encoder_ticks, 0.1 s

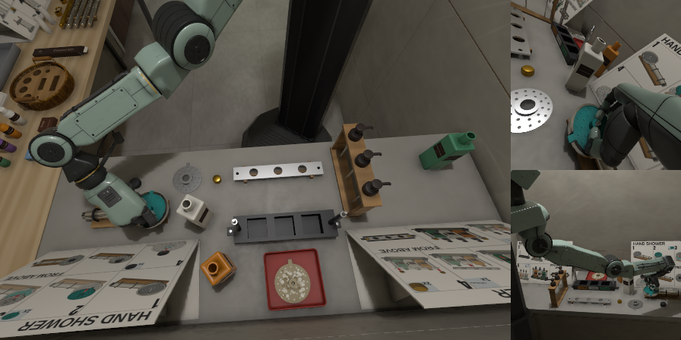R joints 17 52 32 37 -86 -96, 739 -73 843, 0 0 -100, 24 97 0, 8, tips 22 36 128, 24 74 131, 8 54 76, -14 52 67. Torso joints 654. Base. Camera 676 273 1468, -30 -24 -92, -57 82 -3
2240,2637,2408,2469,1066,954,8,22,36,128,24,74,131,8,54,76,-14,52,67,654,0,0,2048

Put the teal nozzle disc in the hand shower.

2240,2638,2404,2470,1068,952,10,22,35,128,24,75,130,8,53,76,-14,52,67,654,0,0,2048
